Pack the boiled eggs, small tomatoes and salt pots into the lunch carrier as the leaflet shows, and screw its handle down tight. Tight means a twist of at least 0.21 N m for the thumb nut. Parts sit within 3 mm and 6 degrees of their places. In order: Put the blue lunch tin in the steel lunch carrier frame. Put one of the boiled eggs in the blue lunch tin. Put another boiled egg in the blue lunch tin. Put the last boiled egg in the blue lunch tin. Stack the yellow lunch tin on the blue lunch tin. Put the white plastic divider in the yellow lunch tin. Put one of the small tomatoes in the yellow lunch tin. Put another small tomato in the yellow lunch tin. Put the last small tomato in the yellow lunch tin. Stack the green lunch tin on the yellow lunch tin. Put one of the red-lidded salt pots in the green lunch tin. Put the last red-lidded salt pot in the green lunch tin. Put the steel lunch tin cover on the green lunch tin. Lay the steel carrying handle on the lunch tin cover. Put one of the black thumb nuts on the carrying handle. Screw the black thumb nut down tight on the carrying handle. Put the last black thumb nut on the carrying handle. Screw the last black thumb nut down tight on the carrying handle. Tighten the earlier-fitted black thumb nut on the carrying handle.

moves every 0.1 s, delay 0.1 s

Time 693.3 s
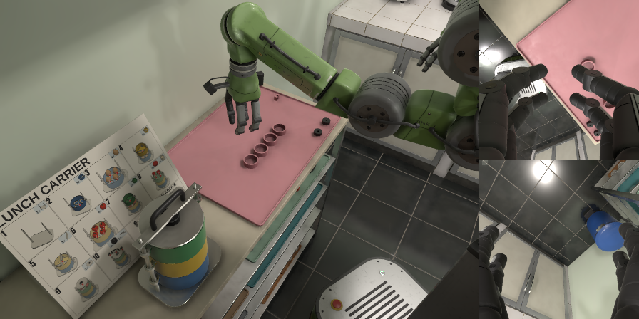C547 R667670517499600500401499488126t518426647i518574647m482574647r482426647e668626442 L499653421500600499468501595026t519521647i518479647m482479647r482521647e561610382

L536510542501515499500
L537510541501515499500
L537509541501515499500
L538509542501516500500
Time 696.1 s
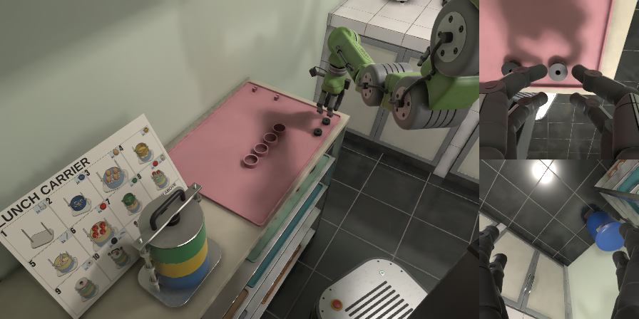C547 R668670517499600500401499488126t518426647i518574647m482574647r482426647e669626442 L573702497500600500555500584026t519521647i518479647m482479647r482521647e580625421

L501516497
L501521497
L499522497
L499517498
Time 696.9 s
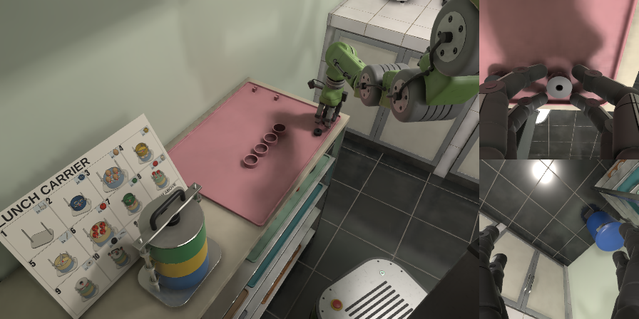C547 R667670517499600500401499488126t518426647i518574647m482574647r482426647e669626442 L573714496500600500555500583026t519521647i518479647m482479647r482521647e580627423

Lt500497500i500503500m500503500r500497500
Lt500491500i500509500m500509500r500492500
Lt500498499i500503499m500503499r500498499
Lt500493498i500510497m500510497r500490497
Lt500496500i500504500m500504500r500496500
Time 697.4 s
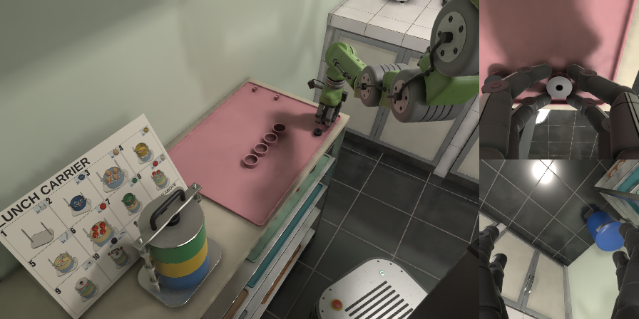C547 R667670517499600500401499488126t518426647i518574647m482574647r482426647e669626442 L573714496500600500555500583015t519515647i518485647m482484647r482516647e580627423

Lt500497501r500497501
Lt500497501i500502501m500502501r500498501
Lt500498499i500503499m500503499r500497499
Lt500491496i500512495m500512495r500488495
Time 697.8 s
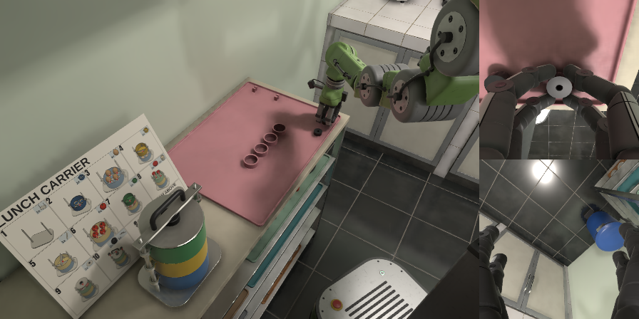C547 R667670517499600500401499488126t518426647i518574647m482574647r482426647e669626442 L573714496500600500555500583006t519511647i518489646m482489646r482512646e580627423

Lt500499500i500502500m500502500r500499500
Lt500496499i500505498m500505498r500495498
Lt500494497i500509496m500509496r500492496
Lt500494497i500509496m500509496r500491496
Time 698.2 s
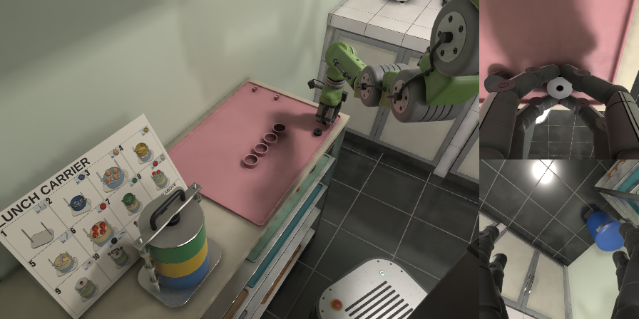C547 R667670517499600500401499488126t518426647i518574647m482574647r482426647e669626442 L573714496500600500555500583000t519508646i518493645m482493645r482508645e580627423

Lt499496498i500506497m500506497r500494497
Lt499497499i500505498m500505498r500495498
hold
Lm500505498r500495499
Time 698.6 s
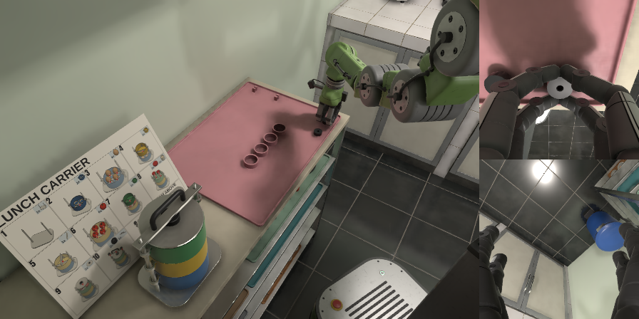C547 R667670517499600500401499488126t518426647i518574647m482574647r482426647e669626442 L573714496500600500555500583000t519508645i518494645m482493645r482508644e580627423

Lt499497499i500504498m500504498r500496499
hold
Lt499498499i500503499m500503499r500496499
Lr500497499
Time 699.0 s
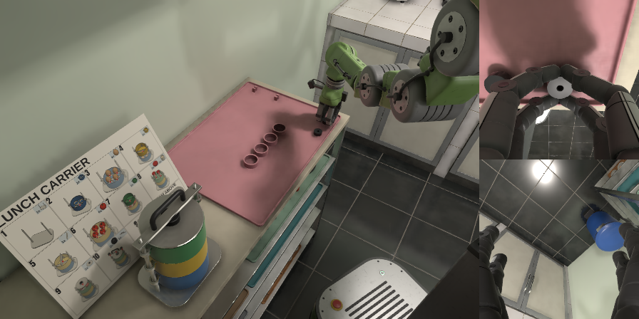C547 R667670517499600500401499488126t518426647i518574647m482574647r482426647e669626442 L573714496500600500555500583000t519508645i518493645m482493645r482508645e580627423

Li500502499m500503499r500498499
L500497498t499499499m500502499
L500487498i500502499
L500476499
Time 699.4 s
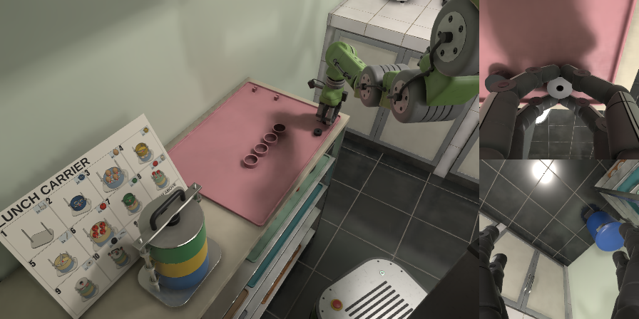C547 R667670517499600500401499488126t518426647i518574647m482574647r482426647e669626442 L573713496500600500555500583000t519508645i518493645m482492645r482508645e580627423

L499474499t500496499i500504498m500505498r500495498
L499479499t500495498i500506497m500507497r500493497
L499489498i500507497m500508497
Lm500507497
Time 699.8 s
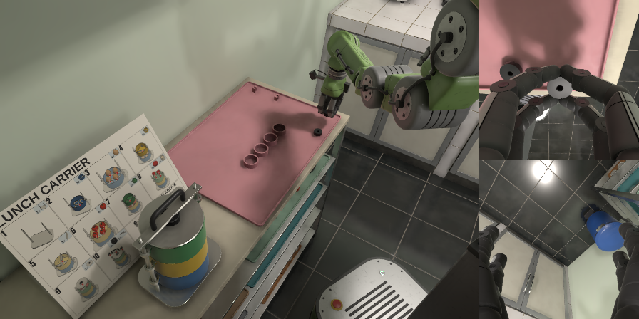C547 R668670517499600500401499488126t518426647i518574647m482574647r482426647e669626442 L573704496500600500555500583000t519507645i518493645m482493645r482508645e580626421

Li500505498m500506498r500495498
Lt499497499m500505498
L500499499i500504498r500496498
Lm500504498
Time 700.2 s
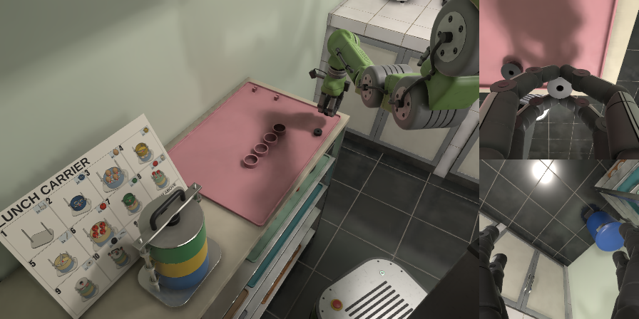C547 R667670517499600500401499488126t518426647i518574647m482574647r482426647e669626442 L573704496500600500555500583000t519508645i518493645m482493645r482508645e580626421

L499499498t499498499
L498499498i500503499r500497499
hold
Lt499497499i500504499r500496499
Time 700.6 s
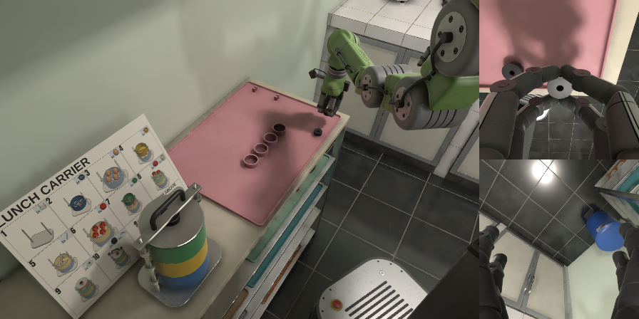C547 R668670517499600500401499488126t518426647i518574647m482574647r482426647e669626442 L572704496500600500555500583000t519508645i518493645m482493645r482508645e580626421

hold
hold
L490494488500496500500i500503498
L480489477500491500500t499498499i500502499m500503499r500497499
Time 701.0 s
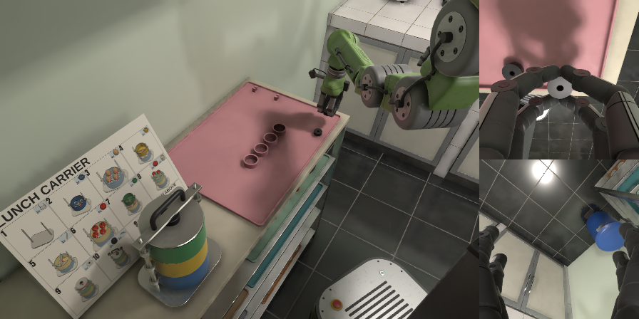C547 R667670517499600500401499488126t518426647i518574647m482574647r482426647e668626442 L572704496500600500555500583000t519508645i518493645m482493645r482508645e580626421

L472486466500488499500m500502499r500498499
L468484460500486499500t499499499i500501499
L466483458499484500500
L466483458499484500500i500502499
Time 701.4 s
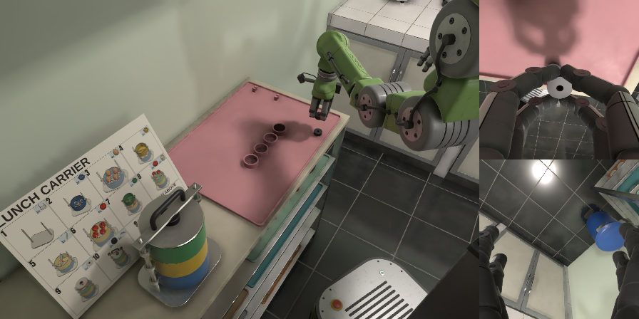C547 R667670517499600500401499488126t518426647i518574647m482574647r482426647e669626442 L561698482501600501539499592000t519508645i518493645m482492645r482508645e577630408

L466483459499484500500t500496499i500505498m500506498r500495498
L466483458498484500500t500494498i500508497m500508497r500493497
L465482458498484501500m500509496r500492496
L465482458499484500500t499495498i500507497m500507497r500493497
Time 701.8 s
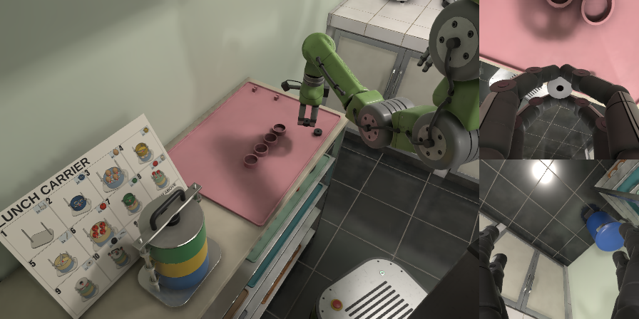C547 R667670517499600500401499488126t518426647i518574647m482574647r482426647e669626442 L547690466501600500518499598000t519507645i518494645m482493645r482508645e575632395

L465482458499484500500t499497499i500505498m500505498r500495498
L465482457499483500500i500504499r500496499
L465483457498483500500t499498499i500503499m500504499r500497499
L464484457498484500500m500503499r500497499
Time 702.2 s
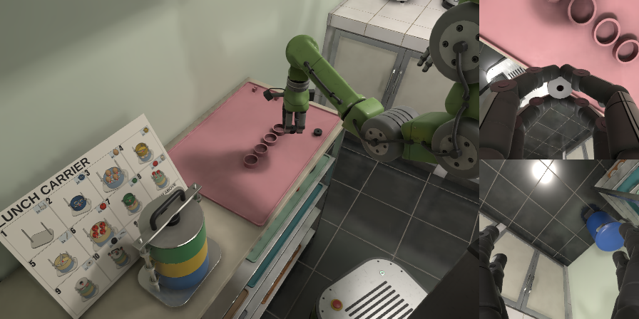C547 R667670517499600500401499488126t518426647i518574647m482574647r482426647e669626442 L533683449501600501494499600000t519507645i518493645m482493645r482508645e575631385

L463483458498484500500t499499500i500502500m500502500r500498500
L463482459499484500500i500501500m500501500r500499500
L464482459499484500500t499500500
L464482459498484500500i500499500m500501500r500499500
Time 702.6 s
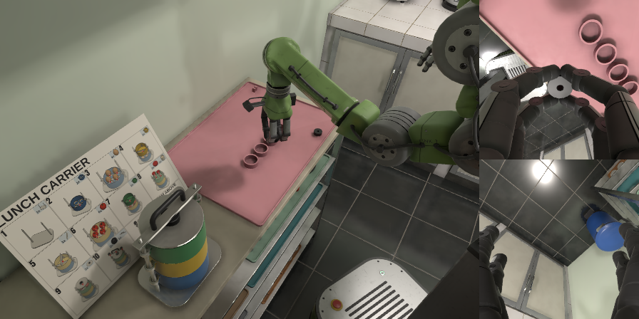C547 R667670517499600500401499488126t518426647i518574647m482574647r482426647e668626442 L518676432501600500472500596000t519508646i518493646m482492646r482508646e573628380

L464483459498484500500t499500500r500499500
L463482459499484501500m500501500r500501500
L464482458499484501500m500500499
L465482457499484500500m500499500
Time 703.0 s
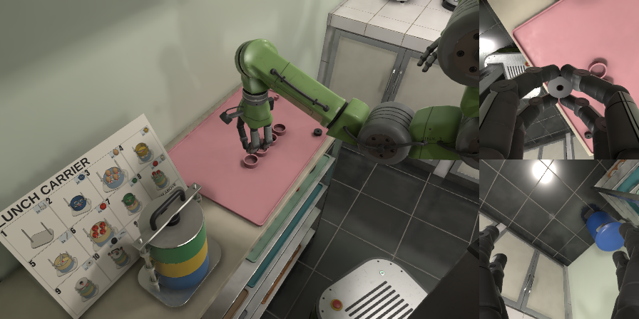C547 R667670517499600500401499488126t518426647i518574647m482574647r482426647e668626442 L503669415501600500451501587000t519508646i518493646m482492646r482509646e568624378

L466482457499484500500i500499501
L466481458500484501500
L466482459499484501500
L466483461499484501500
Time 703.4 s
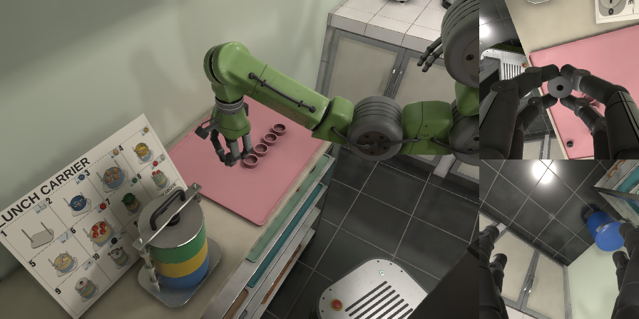C547 R667670517499600500401499488126t518426647i518574647m482574647r482426647e669626442 L489662398501600500433501574001t519508646i518492646m482491646r482509646e561620377

L470484465499486501500
L475486469500488501500
L482489476500491500500
L487491483499494500500
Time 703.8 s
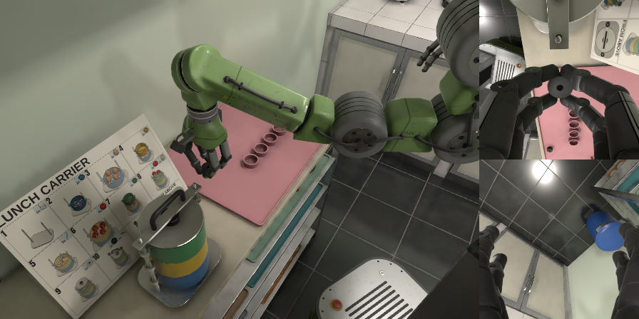C547 R667670517499600500401499488126t518426647i518574647m482574647r482426647e668626442 L477656384501600500420501560001t519508646i518492646m482491646r482509646e551615374

L494494491499497501500
hold
hold
L501500500
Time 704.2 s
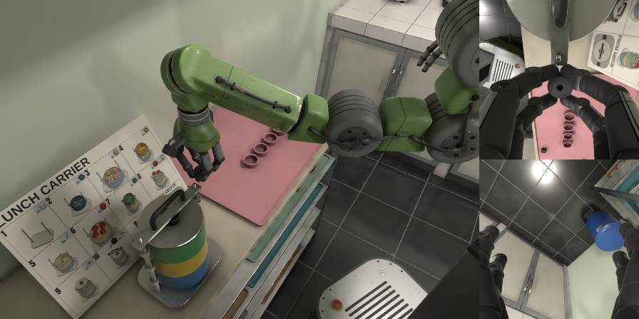C547 R667670517499600500401499488126t518426647i518574647m482574647r482426647e669626442 L474654381501600499417501556001t519508646i518492646m482491646r482509646e547613373

hold
L499499496
L497497489
L495497485
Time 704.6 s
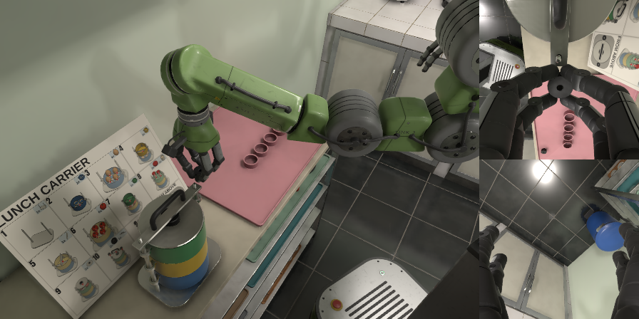C547 R667670517499600500401499488126t518426647i518574647m482574647r482426647e668626442 L474654380501600499417501556001t519508646i518492646m482491646r482509646e547613373

L493497485
L495498489
L498501494
hold
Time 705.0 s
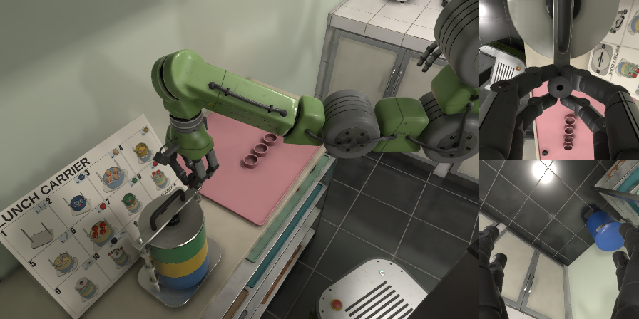C547 R667670517499600500401499488126t518426647i518574647m482574647r482426647e669626442 L471653375501600499417501556001t519508646i518492646m482491646r482509646e545612371

hold
hold
hold
L501500499501500500500
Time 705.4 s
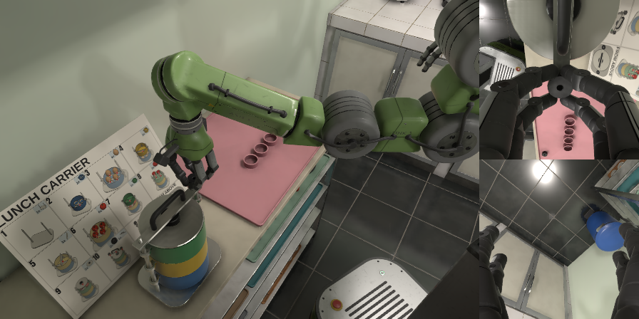C547 R667670517499600500401499488126t518426647i518574647m482574647r482426647e668626442 L471654375501600499417501556001t519508646i518492646m482491646r482509646e545612371

hold
L501500500
L501500500
hold
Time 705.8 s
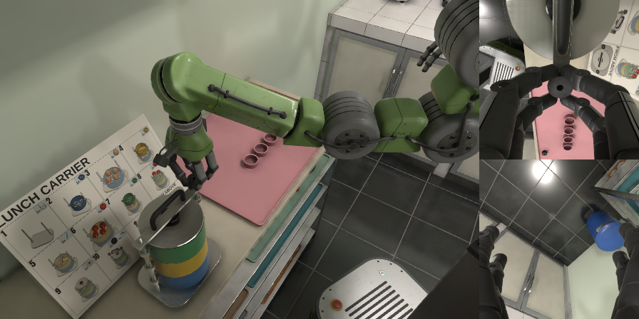C547 R667670517499600500401499488126t518426647i518574647m482574647r482426647e668626442 L471654375501600500417501556001t519508646i518492646m482491646r482509646e545612371

hold
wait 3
L502500500
hold
hold
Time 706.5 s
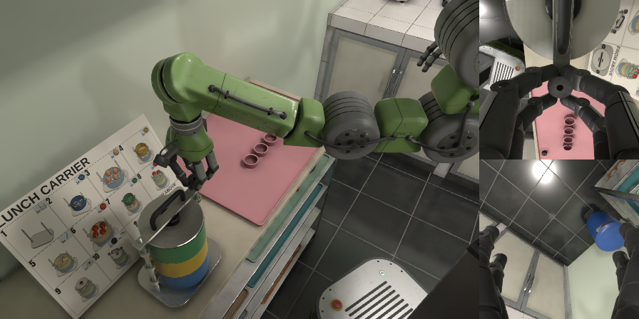C547 R667670517499600500401499488126t518426647i518574647m482574647r482426647e668626442 L471655375501600500417501556001t519508646i518492646m482491646r482509646e545613371

hold
hold
L500499499
hold
hold
L501499499
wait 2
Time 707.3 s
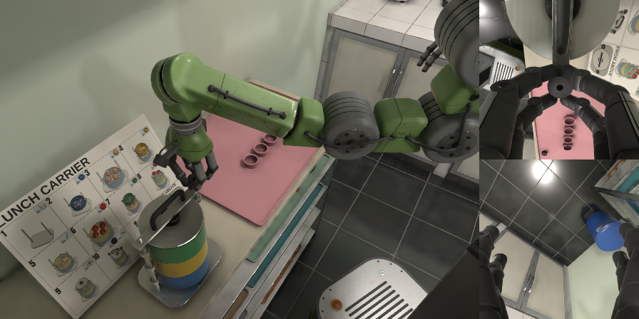C547 R667670517499600500401499488126t518426647i518574647m482574647r482426647e668626442 L471654375501600500417501556001t519508646i518492646m482491646r482509646e545613371

hold
L501500499
L501501499
L501502499
L501502499
L502502499
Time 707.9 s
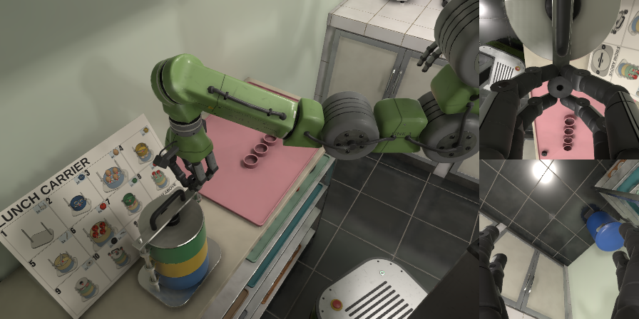C547 R667670517499600500401499488126t518426647i518574647m482574647r482426647e668626442 L471655375501600500417501556001t519508646i518492646m482491646r482509646e545613371

hold
hold
hold
L500500500
L499501501
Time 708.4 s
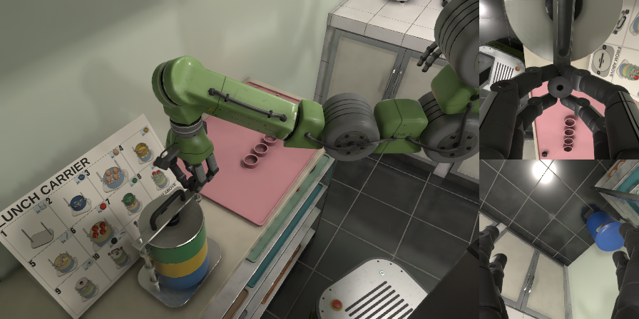C547 R667670517499600500401499488126t518426647i518574647m482574647r482426647e668626442 L471656375501600500417501556001t519508646i518492646m482491646r482509646e545613371

L500502501
L501503500
L501503499
L501502499
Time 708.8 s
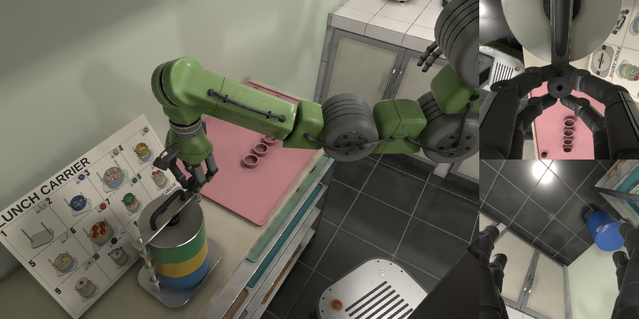C547 R667670517499600500401499488126t518426647i518574647m482574647r482426647e668626442 L471657375501600500417501556001t519508646i518492646m482490646r482509646e545614371

L501501500
hold
L501501500
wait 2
Lt500502501i500499500m500499500r500502501
Lt500506501i500494500m500496500r500506501
Lt500511501i500490500m500491500r500510501
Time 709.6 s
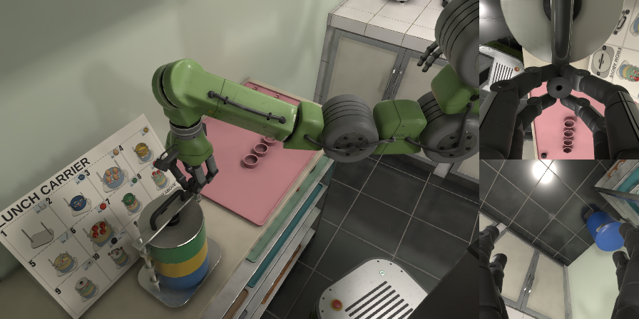C547 R667670517499600500401499488126t518426647i518574647m482574647r482426647e668626442 L471657375501600500417500556001t519508646i518491646m482489646r482509646e545614371

Lt499512500i500489500m500490500r500511500
Lr500507500
Lr500504500
Lt500501500
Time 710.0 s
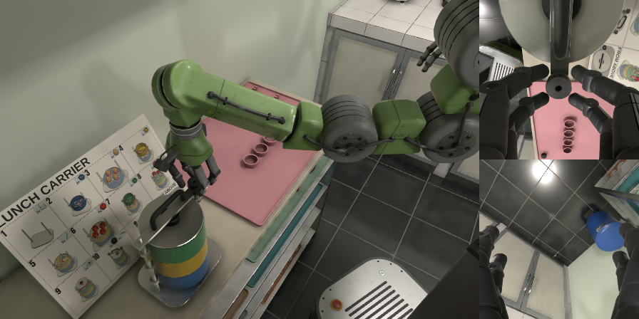C547 R667670517499600500401499488126t518426647i518574647m482574647r482426647e668626442 L471658375501600500417501556024t518521646i518480646m482480646r482520646e545615371

hold
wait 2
L501496500
L501488500
L503484502
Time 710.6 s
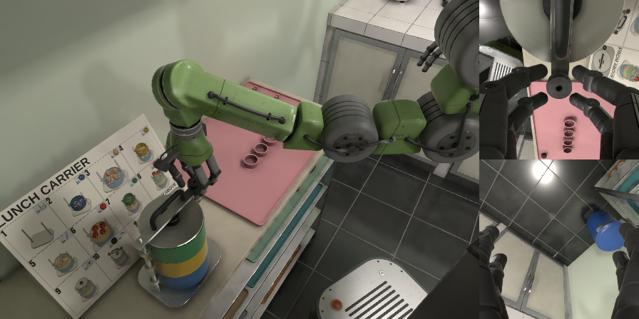C547 R667670517499600500401499488126t518426647i518574647m482574647r482426647e668626442 L471657375501600500417501556026t518521646i518479646m482479646r482521646e545614371

L506485506
L507490507
hold
hold
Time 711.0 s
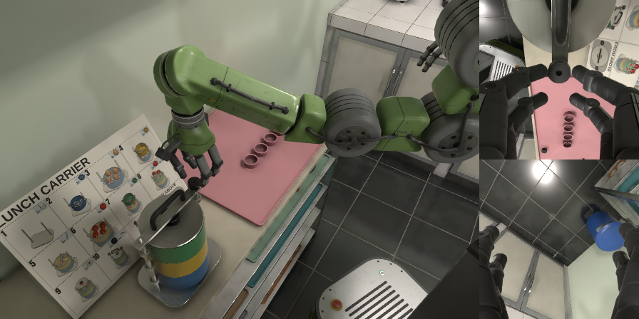C547 R667670517499600500401499488126t518426647i518574647m482574647r482426647e668626442 L472652377500600500417500556026t518521646i518479646m482479646r482521646e546611371

hold
hold
hold
L498502495t500495500i500505500m500505500r500496500
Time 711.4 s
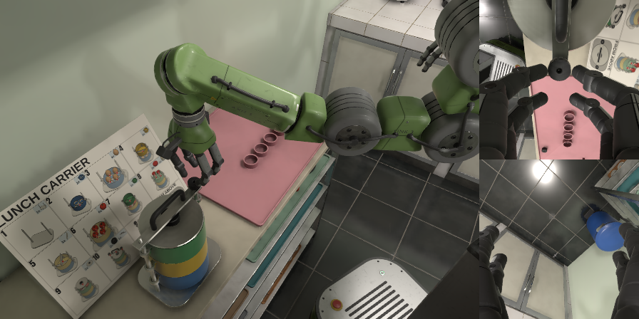C547 R667670517499600500401499488126t518426647i518574647m482574647r482426647e668626442 L473652378501600500417501556026t518521646i518479646m482479646r482521646e546611372

L495505491500496501500
L496504493500478501500t500495500r500495500
L499501497500458501500t500495500i500505500m500505500r500495500e499501500
L500499499500447500500t500495500i500505500m500505500r500495500
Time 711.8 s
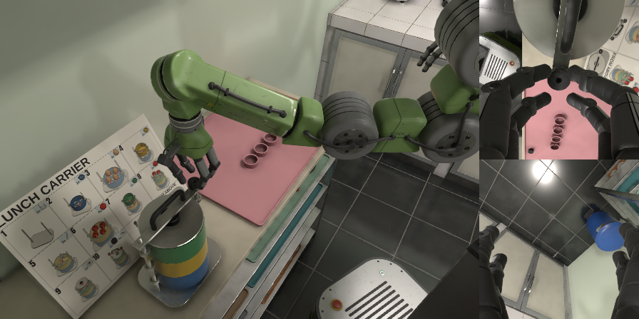C547 R667670517499600500401499488126t518426647i518574647m482574647r482426647e668626442 L471653375500600500408500538016t518516646i518484646m482484646r482517646e544613371

L501499500500445500500t500495500i500505500m500505500r500495500e498501500
L502500500500445500500t500495500i500505500m500505500r500495500e499502500
L501499500500445500500t500495500i500505500m500505500r500495500e499499500
L501499499500445500500t500495500i500505500m500505500r500495500e499499500
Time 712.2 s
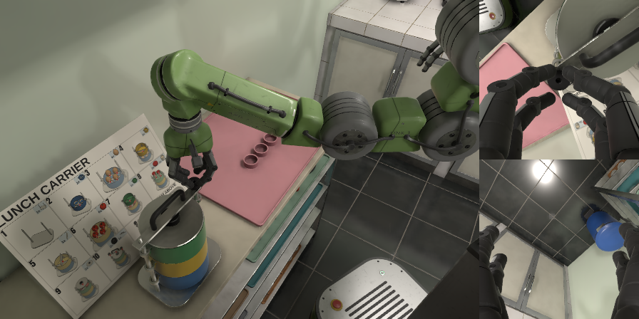C547 R667670517499600500401499488126t518426647i518574647m482574647r482426647e668625442 L471653376500600500408500462004t518510646i518490647m482489647r482511647e544613371

L501499499500445500500t500495500i500505500m500505500r500495500e500500500
L501499499500445500500i500504500m500505500r500495500e499500500
L501499500500445500500t500496499i500506498m500505498r500495498e499500500
L501499500500446500500t500492496i500513494m500512494r500488494e499499500
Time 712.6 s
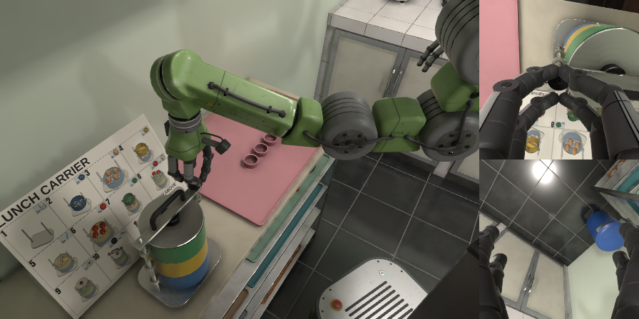C547 R667670517499600500401499488126t518426647i518574647m482574647r482426647e668625442 L471653376500600500462500407000t518506647i518492648m482493647r482507647e544613371

L501499499500445500500t500488494i500519491m500517491r500483491e500500500
L501499499500445500500t500487494i500519491m500517492r500483492e499500500
L501499499500445500500i500518491m500517492r500483492e500500500
L501499500500445501500e500500500
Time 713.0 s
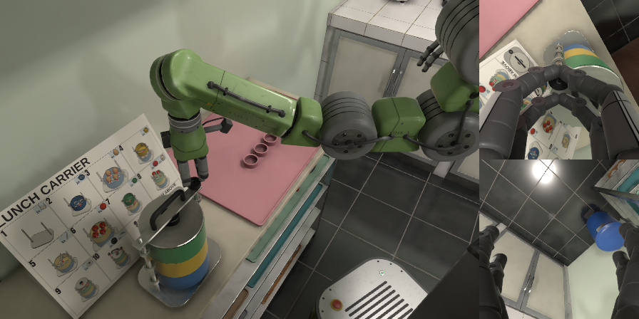C547 R667670517499600500401499488126t518426647i518574647m482574647r482426647e668625442 L470653376500600500539500408000t518505647i518494647m482495646r482506646e544613371

L502499499500445501500e501500500
L502499499501445500500t500488494e501500500
L501499499501445500500r500484492e499500500
L500500499500445500500e499500500
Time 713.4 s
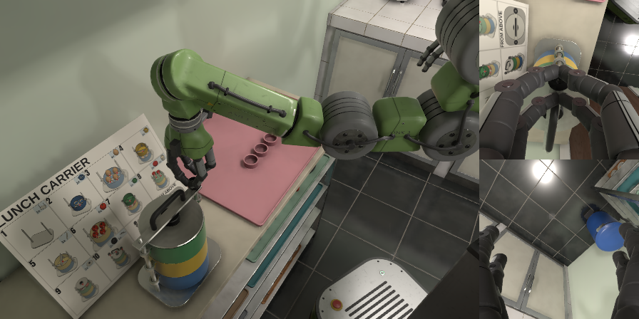C547 R667670517499600500401499488126t518426647i518574647m482574647r482426647e668625442 L470653375500600500593500462000t518505647i518494647m482495646r482506646e544613371

L500500500500448500500
L501499500500466500500e499502500
hold
hold
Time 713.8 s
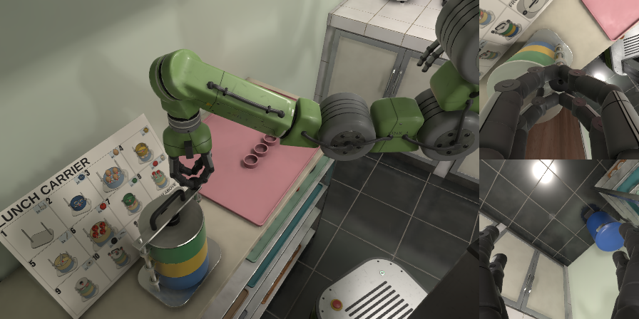C547 R667670517499600500401499488126t518426647i518574647m482574647r482426647e668625442 L470653375500600500598500521000t518505647i518494647m482495646r482506646e544613371

hold
hold
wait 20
L501502499
L501504499
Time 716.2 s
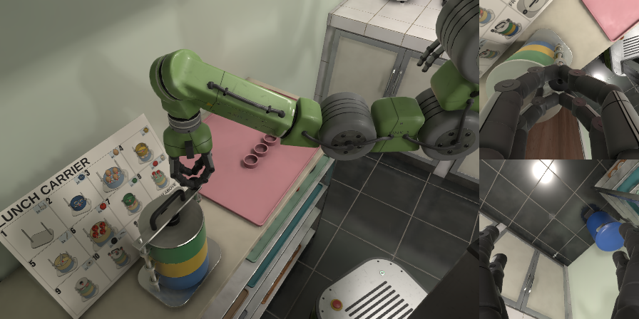C547 R667670517499600500401499488126t518426647i518574647m482574647r482426647e668625442 L470653375500600500598500521000t518505647i518494647m482495646r482506646e544613371

L501505499
L502504499500504500500
L501504499500523500500
L501504499500544500500r500484492
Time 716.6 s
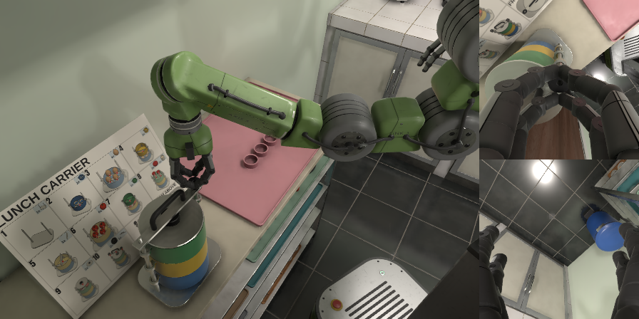C547 R667670517499600500401499488126t518426647i518574647m482574647r482426647e669625442 L470654375500600499598500519000t518505647i518494647m482495647r482505646e544614371

L501504499500555500500e505490500
L501504499501558500500
L500503499501559499500
L500503499500558499500
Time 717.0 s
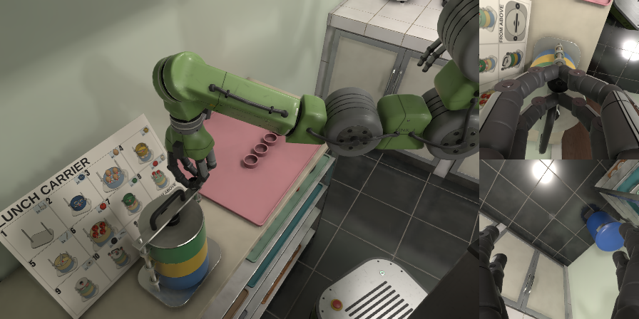C547 R667670517499600500401499488126t518426647i518574647m482574647r482426647e668625442 L471654375499600500587501451000t518505647i518494647m482495647r482505646e546610371

L500503500500558500500
L501501500500558500500
L501501499500558500500e501499500
L501501499500559500500e500503500
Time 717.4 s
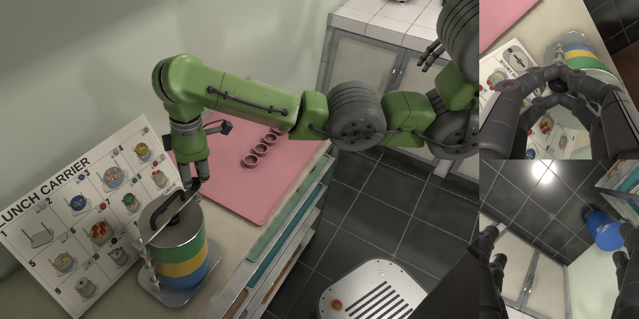C547 R667670517499600500401499488126t518426647i518574647m482574647r482426647e668625442 L471655376500600500524500403000t519504647i518494647m482495646r482506646e546607371

L501501499500559500500
L500501499500558500500e500499500
L500501500500558500500e499502500
L500500500500558500500
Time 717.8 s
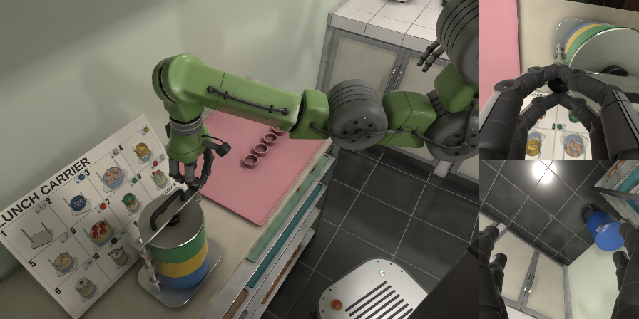C547 R667670517499600500401499488126t518426647i518574647m482574647r482426647e668625442 L471655376500600500444500417000t519504646i518494647m482495646r482506646e546607371

L500500500500558500500
L500500500500558500500
L500501500500558500500
L500501500500558500500
